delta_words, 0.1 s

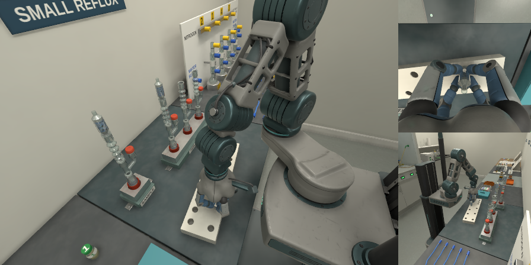R 16 544 279, 0 100 0, -95 0 -32, 19, tips 0 -19 156, 19 0 156, 0 19 156, -19 0 156. Base. Camera 604, -5 66 75, 100 7 0

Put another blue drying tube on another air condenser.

R left 1 up 23 away 2 tipaway 0 close 15t500507497i488500494m500489495r512500494 B500500500
